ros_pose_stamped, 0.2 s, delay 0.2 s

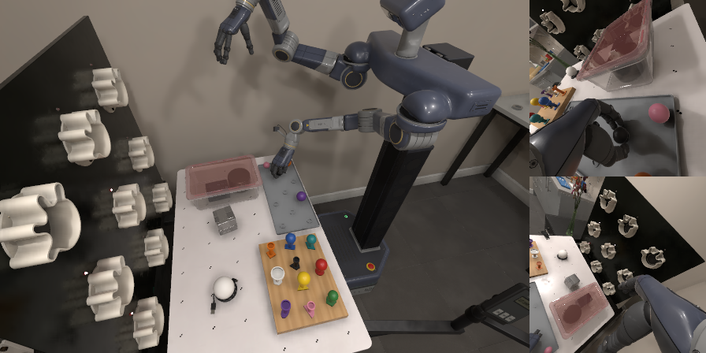R 552 -152 571, 0 0 -100, 85 52 0, 96, tips 15 -12 123, 21 106 124, 4 106 125, -13 107 122, -28 104 102. L 411 -118 27, 0 0 -100, -76 -64 0, 32, tips 15 -23 124, 24 -70 125, 6 -71 125, -10 -40 66, -22 -39 59. Base. Camera 605 750 881, -10 -70 -70, -99 17 -3
right_pose: {position: {x: 0.5521, y: -0.1517, z: 0.5705}, orientation: {x: -0.489, y: -0.872, z: -0.001, w: 0.002}}
right_gripper: {position: 0.0960}
right_thumb: {thumb_x: 0.0150, thumb_y: -0.0120, thumb_z: 0.1231}
right_index: {index_x: 0.0211, index_y: 0.1056, index_z: 0.1242}
right_middle: {middle_x: 0.0040, middle_y: 0.1062, middle_z: 0.1253}
right_ring: {ring_x: -0.0125, ring_y: 0.1067, ring_z: 0.1216}
right_little: {little_x: -0.0281, little_y: 0.1044, little_z: 0.1022}
left_pose: {position: {x: 0.4114, y: -0.1181, z: 0.0267}, orientation: {x: 0.907, y: -0.422, z: -0.001, w: 0.002}}
left_gripper: {position: 0.0321}
left_thumb: {thumb_x: 0.0149, thumb_y: -0.0233, thumb_z: 0.1244}
left_index: {index_x: 0.0239, index_y: -0.0701, index_z: 0.1255}
left_middle: {middle_x: 0.0062, middle_y: -0.0707, middle_z: 0.1251}
left_ring: {ring_x: -0.0097, ring_y: -0.0402, ring_z: 0.0658}
left_little: {little_x: -0.0217, little_y: -0.0392, little_z: 0.0594}
base: {forward: 0.0000, left: 0.0000, turn_left: 0.000}

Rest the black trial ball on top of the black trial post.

right_pose: {position: {x: 0.5522, y: -0.1517, z: 0.5705}, orientation: {x: -0.489, y: -0.872, z: 0.000, w: 0.002}}
right_thumb: {thumb_x: 0.0149, thumb_y: -0.0119, thumb_z: 0.1231}
left_pose: {position: {x: 0.4113, y: -0.1181, z: 0.0268}, orientation: {x: 0.907, y: -0.422, z: -0.001, w: 0.002}}
left_gripper: {position: 0.0253}
left_thumb: {thumb_x: 0.0150, thumb_y: -0.0258, thumb_z: 0.1244}
left_index: {index_x: 0.0239, index_y: -0.0672, index_z: 0.1255}
left_middle: {middle_x: 0.0062, middle_y: -0.0670, middle_z: 0.1251}
left_ring: {ring_x: -0.0098, ring_y: -0.0405, ring_z: 0.0661}
left_little: {little_x: -0.0215, little_y: -0.0391, little_z: 0.0594}
base: {forward: 0.0001, left: 0.0000, turn_left: 0.000}
